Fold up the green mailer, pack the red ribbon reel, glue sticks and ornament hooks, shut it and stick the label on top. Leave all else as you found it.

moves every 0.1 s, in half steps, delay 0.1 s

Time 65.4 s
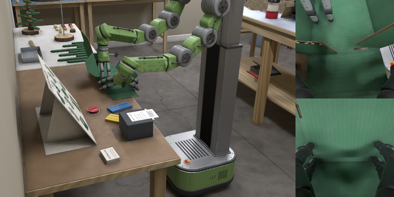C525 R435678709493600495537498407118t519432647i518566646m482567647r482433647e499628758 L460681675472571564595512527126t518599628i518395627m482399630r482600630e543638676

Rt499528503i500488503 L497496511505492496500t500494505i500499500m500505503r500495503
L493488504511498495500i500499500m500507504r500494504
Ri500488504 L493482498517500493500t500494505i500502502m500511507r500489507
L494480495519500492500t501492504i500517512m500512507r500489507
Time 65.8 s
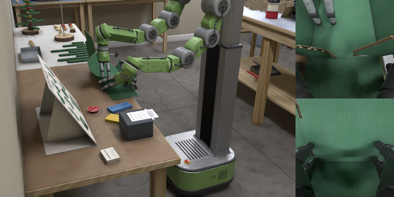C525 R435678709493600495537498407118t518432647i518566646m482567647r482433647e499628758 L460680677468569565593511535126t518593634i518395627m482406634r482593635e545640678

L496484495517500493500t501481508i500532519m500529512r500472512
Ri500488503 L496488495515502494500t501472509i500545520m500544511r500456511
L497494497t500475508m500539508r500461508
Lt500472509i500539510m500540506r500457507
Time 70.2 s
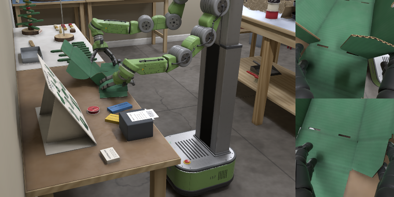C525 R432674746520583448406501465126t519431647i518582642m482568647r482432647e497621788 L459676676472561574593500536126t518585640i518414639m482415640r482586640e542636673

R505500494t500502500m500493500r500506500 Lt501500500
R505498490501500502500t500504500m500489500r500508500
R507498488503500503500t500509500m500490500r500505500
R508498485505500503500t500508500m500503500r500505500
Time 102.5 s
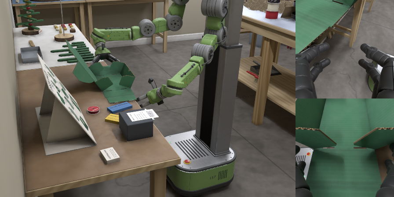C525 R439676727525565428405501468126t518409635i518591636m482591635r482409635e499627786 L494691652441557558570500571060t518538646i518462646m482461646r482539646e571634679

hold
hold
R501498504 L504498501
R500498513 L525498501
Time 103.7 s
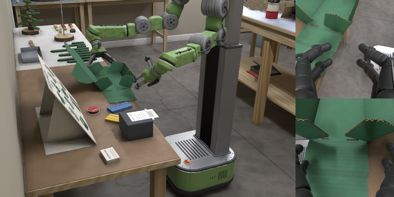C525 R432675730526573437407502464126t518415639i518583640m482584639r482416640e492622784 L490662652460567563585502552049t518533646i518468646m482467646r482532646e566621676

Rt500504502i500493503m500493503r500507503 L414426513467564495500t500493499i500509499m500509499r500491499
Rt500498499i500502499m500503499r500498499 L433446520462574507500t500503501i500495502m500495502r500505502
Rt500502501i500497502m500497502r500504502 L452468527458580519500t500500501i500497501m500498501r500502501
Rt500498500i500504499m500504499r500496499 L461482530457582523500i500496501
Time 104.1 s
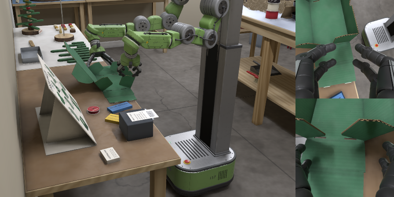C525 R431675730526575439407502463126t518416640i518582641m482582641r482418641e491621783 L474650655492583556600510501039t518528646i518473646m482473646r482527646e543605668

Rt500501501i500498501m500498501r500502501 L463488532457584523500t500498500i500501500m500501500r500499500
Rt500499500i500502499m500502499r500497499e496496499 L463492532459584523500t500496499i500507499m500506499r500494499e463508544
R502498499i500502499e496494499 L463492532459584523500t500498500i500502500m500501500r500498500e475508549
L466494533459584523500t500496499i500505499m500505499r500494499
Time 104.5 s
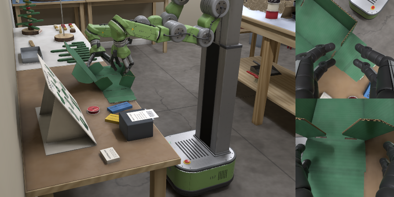C525 R431675730526575439407502463126t518416641i518582641m482583641r482417641e491621783 L465648662503596528576516437036t518526646i518475646m482474646r482525646e533604676

L468504532461580522500t500489498i500515496m500515496r500484496e498528551
L480546525471558515500t500497501i500503501m500503501r500497501
Re496506499 L491588513482534509500t500496500i500506499m500506499r500494499e503540516
L498616507492514507500t500489497i500515495m500515496r500485495
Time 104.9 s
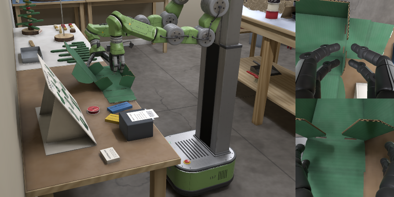C525 R431675730526575439407502463126t518416641i518584641m482584641r482416641e491620783 L459655668498600503533503406022t518520646i518482645m482482645r482517645e532611686

L501614502497504505500t500501500i500497501m500498501r500503501
L502586499t500504502r500508503
L501554498
L502538499
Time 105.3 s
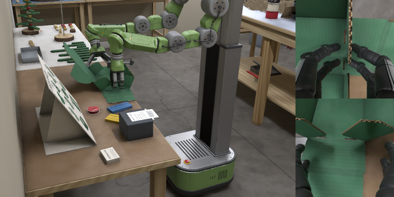C525 R431675730526575439407502463126t518416641i518584641m482584641r482416641e491621783 L458676668497600501529502404022t518520646i518482646m482482646r482518646e535621689

L504536501
L505538503t500503501
hold
Li500498502
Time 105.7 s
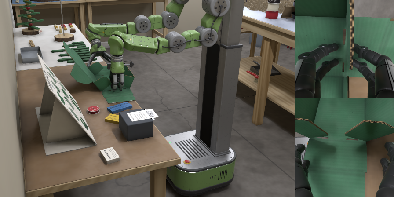C525 R432674731526575438407501463126t518416641i518584641m482584641r482416641e491621783 L458677668496600499529501404023t519519645i518480645m482480646r482521647e535622688

Lt499503502i500498502m500501500r500499500
Lt500498500i500505500m500507498r500492498
Lt500494499i500511498m500513496r500486496
R497502497 Lt500491498i500515496m500515495r500483494
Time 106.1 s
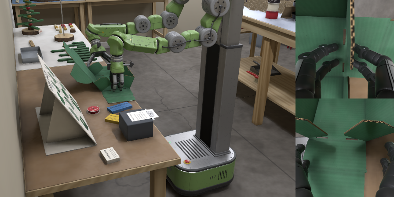C525 R431675731526575439407502463126t518416641i518584641m482584641r482416641e490621783 L458677668496600499529500404023t519519645i518481645m482483645r482517645e534622688

R496504495 Li500513496m500510496r500490496
Lt499495500i500505499m500501500r500499500
R499500498 Lt499501503i500498502m500498502r500502502
Lt499504504i500493503m500493503r500507503
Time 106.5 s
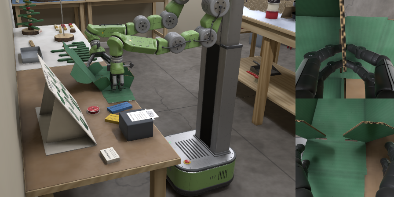C525 R431675730526575439407502463126t518416641i518584641m482584641r482416641e490621783 L458678667497600499529500404003t519512641i518493642m482492642r482507642e534622688

Lt500505504i500491503m500493502r500508502
R498500501 L504528507t500505504i500491503m500493502r500508502
L500514508t500507504i500490503m500492502r500508502
L498498509i500490503m500492502r500508502
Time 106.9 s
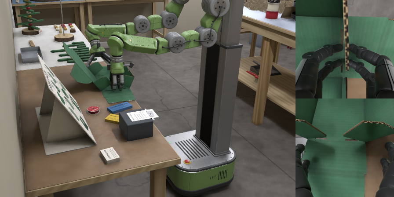C525 R431675730526575439407502463126t518416641i518584641m482584641r482416641e490621783 L458678667497600499529500404009t519514643i518489643m482487644r482513644e534623688

L500492506t499513503i500485503m500487502r500513502
L503490503t499506502i500493502m500494501r500506501
L504492501501500502500t499511501i500491501m500491501r500508501
L506494500t500503500i500497500m500497500r500503500
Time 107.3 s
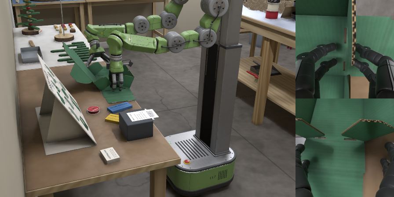C525 R430675730526575439407502463126t518416641i518584641m482584641r482416641e490621783 L457676669497600500529501404033t518525647i518476647m482476646r482524646e535622689

Lt500507500i500492500m500492500r500508500
Lt500510500i500489500m500489500r500512500
Lt500515500i500484500m500484500r500516500
Lt500514500i500485500m500485500r500515500
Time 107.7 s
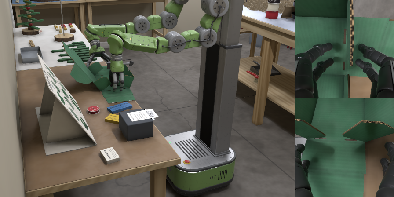C525 R430675730526575439407502463126t518416641i518584641m482584641r482416641e490621783 L458676668496600500529501404053t518535647i518466647m482466647r482534647e535622689

hold
hold
hold
hold
L502500499m500499500
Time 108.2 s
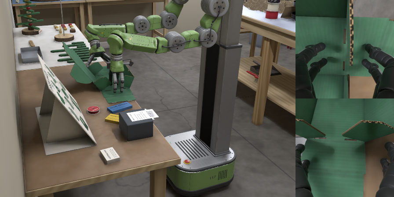C525 R430675730526575439407502463126t518416641i518584641m482584641r482416641e490621783 L458676668496600500529502404077t518547647i518454647m482454647r482546647e535622689

R502498499502500499500t500499499i500501499m500502499r500499499 L502504499
R496500493502498499500 L502510499
R491500484502496499500t500497498i500503498m500503498r500497498 L504514499
R497498476502494501500t500494495i500507495m500506495r500494495 L504518499
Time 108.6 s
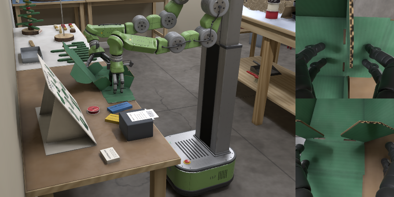C525 R429676729527575440407503462126t518415640i518585640m482585640r482415640e489620782 L458677668496600500529501404077t518546647i518454647m482453647r482546647e535622689

R509498474501494502500t500497498i500503498m500503498r500497498 L504526499
R525502484498496501500t500494495i500507495m500507495r500493495 L504528499t500501500
R536506494498498499500t500497498i500503498m500503498r500496498
R539514499493500504500t500492494i500509495m500509495r500491495 Li500500501r500501500
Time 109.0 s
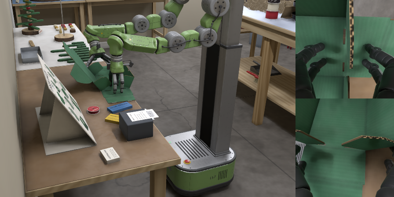C525 R433676725529575440409502459126t518409635i518592635m482591636r482409636e488619780 L457677668496600500529501404077t519546646i518453646m482453647r482546647e534622689

R541518498490502509500t500498498i500502499m500503498r500497498 Lt500501501
R534518494491506511500t500494494i500507495m500507495r500493495
R523514487490510509500t500498498i500501499m500502498r500498498
R516508483495514504500m500502499
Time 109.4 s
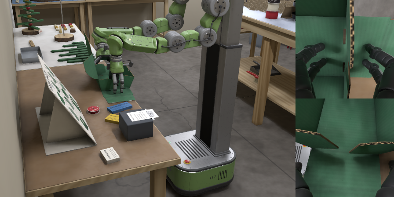C525 R440678725521573434407493463126t518403630i518600630m482597632r482402631e501628783 L457677668497600500529501404077t519547646i518453646m482453647r482547646e534622688

R513504481498514501500t500503503i500501500m500497502r500503502 Li500499502
R506498484498508494500t500502501i500497502 Lt499501501
R501492489497502490500t500504502i500492506m500492505r500507504
R498488492497500490500t500506504i500486510m500489507r500511507
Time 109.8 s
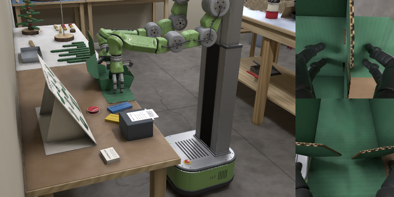C525 R442678722515570431404494473126t518405631i518601629m482595634r482404633e507631784 L457677668497600500529501404077t519547647i518453646m482453647r482547646e534622688

R498486494499498490500t500507505i500485510m500487508r500513508
R499486496500498492500m500490506r500510506
R499488496502498493500t501508506i500485508m500488505r500512505 Lt499501501
Rt501505503i500492503m500493502r500505501
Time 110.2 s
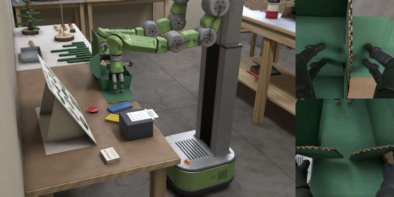C525 R441676722519568429404500473126t518411636i518591636m482583641r482418641e504629784 L457677668497600500529501404077t519547647i518454646m482453647r482547647e534622688

R500496494t501504503i500495502m500496501r500501500
Rt500501501i500498501m500501500r500496499
Rt500499500i500500501m500502499r500495498 Lt499502500i500498501
Rt500498500i500500501m500504499r500495498
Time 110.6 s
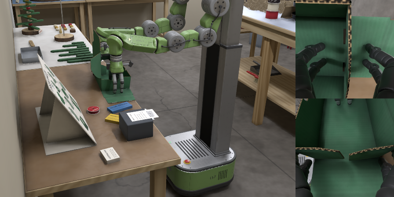C525 R441675722521568430404501472126t518414638i518589637m482579642r482419641e503628784 L457677668497600500529501404077t519547647i518454647m482453647r482547647e534622688

Rt500498499i500499500m500504498r500496498
Rm500505498r500496498
Rm500504498
Rt501500500
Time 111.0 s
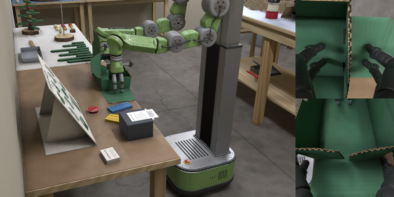C525 R441675722521568430404501472126t518411637i518590635m482585640r482414639e503628784 L457677668497600500529501404077t519547646i518453646m482453647r482547646e534622688

Ri500499501r500498499
R496498495m500501499 Lt499502501i500497502r500499500
R492498494i500499501m500501499
hold
Ri500499501 Li500497501
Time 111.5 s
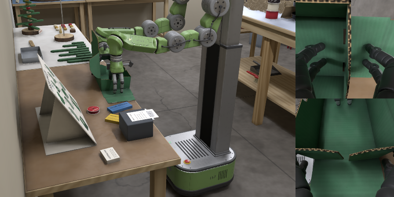C525 R441675722521568430404501472126t518410636i518591635m482586639r482413638e502628783 L457677668497600500529501404077t519547647i518454647m482453647r482547646e534622688

hold
hold
L504516501
L502506499t499499500i500501500m500503500r500497500
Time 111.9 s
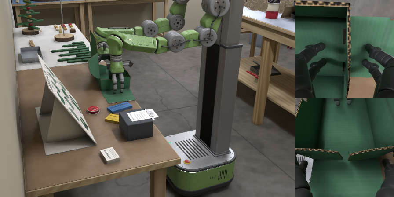C525 R440675722521568430404501472126t518410636i518591635m482586638r482413638e502628783 L457677668497600500529501404077t518547647i518454647m482453647r482547646e534622688

L502500499t500496500i500503500m500505500r500495500
R503498497500500500500 L502498501t500493500i500506500m500507500r500492500
Lt500489500i500511500m500511500r500489500
R504498501 Lt500489500i500511500m500511500r500489500
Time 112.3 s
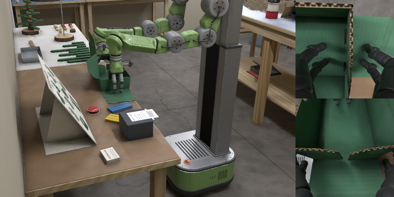C525 R440675721521568430404501472126t519410636i518591635m482586638r482413638e502628783 L457677668497600501529501404069t518542647i518458647m482459647r482541646e534622688

L504498501t500494500i500505500m500505500r500495500
Lt500495500i500505500m500505500r500496500
Lt500493498i500511497m500510498r500490498
Lt500482495i500526493m500525493r500475493
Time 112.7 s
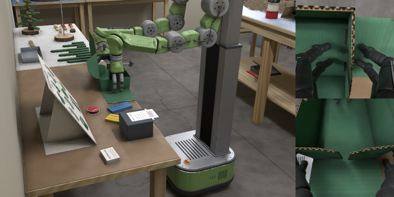C525 R440675721521568430404501472126t519410636i518591635m482586638r482413638e502628783 L457676668496600500529501404050t518533647i518466647m482468647r482532646e535622689

Lt500496500i500503500m500503500r500498500
Lt500498502i500501502m500500502r500500502
Lt500499501i500502501m500502501r500498501
Lt500487496i500520494m500520494r500480494
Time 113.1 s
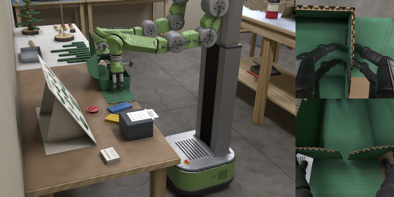C525 R440675721521568430404501472126t519410636i518591635m482586638r482413638e503628783 L457676668496600500529502404031t518524646i518477646m482477646r482523646e535622689

Lt500498500i500502500m500502500r500498500
Li500497502m500496502r500504502
Lt500501503i500496504m500496504r500504504
hold
